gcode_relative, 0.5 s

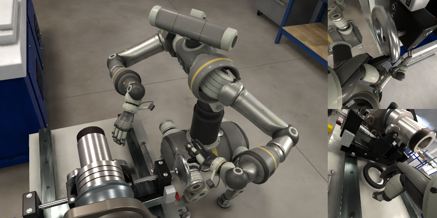R 525 188 124, 14 16 -98, 63 75 21, 42, tips 13 12 105, 18 66 106, 3 66 105, -10 68 102, -23 69 92. L 336 369 229, 45 -77 45, -1 51 86, 0, tips 13 -43 101, 19 -41 105, 6 -40 104, -10 -39 102, -23 -40 92. Camera 679 948 1006, -28 -68 -68, -94 33 6

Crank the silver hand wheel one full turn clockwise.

T1 G91 G1 X0.0 Y-0.1 Z0.0 A0.0 B0.0 C0.0 S41.9
T2 G91 G1 X-4.8 Y-36.9 Z-41.5
T2 M100 (ring) 0.0 1.0 -1.0
